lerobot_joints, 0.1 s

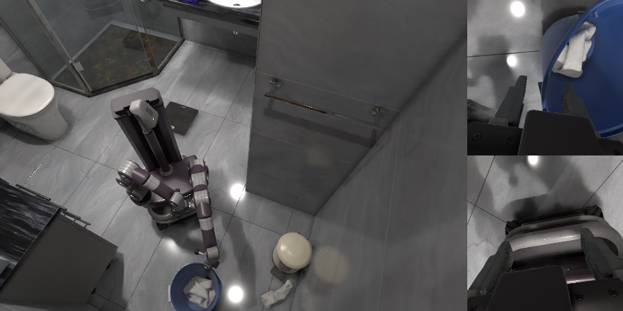R joints -42 -5 20 110 0 55 42, 286 14 388, 0 0 -100, 0 -100 0, 94. L joints -10 58 -8 68 10 55 38, 610 56 282, 11 -16 -98, 53 -83 20, 50. Torso joints 13. Camera 878 92 1950, -46 19 -87, 39 92 0
{"right_j1.pos": -42.1, "right_j2.pos": -4.6, "right_j3.pos": 19.6, "right_j4.pos": 109.9, "right_j5.pos": -0.1, "right_j6.pos": 55.0, "right_j7.pos": 42.1, "right_grip.pos": 100, "left_j1.pos": -10.4, "left_j2.pos": 57.5, "left_j3.pos": -7.8, "left_j4.pos": 67.9, "left_j5.pos": 9.9, "left_j6.pos": 54.7, "left_j7.pos": 37.8, "left_grip.pos": 53, "t1.pos": 12.5}

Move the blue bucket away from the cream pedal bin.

{"right_j1.pos": -42.1, "right_j2.pos": -4.6, "right_j3.pos": 19.6, "right_j4.pos": 109.9, "right_j5.pos": -0.1, "right_j6.pos": 55.0, "right_j7.pos": 42.1, "right_grip.pos": 100, "left_j1.pos": -11.8, "left_j2.pos": 55.6, "left_j3.pos": -6.8, "left_j4.pos": 71.1, "left_j5.pos": 6.7, "left_j6.pos": 50.2, "left_j7.pos": 40.4, "left_grip.pos": 53, "t1.pos": 12.6}
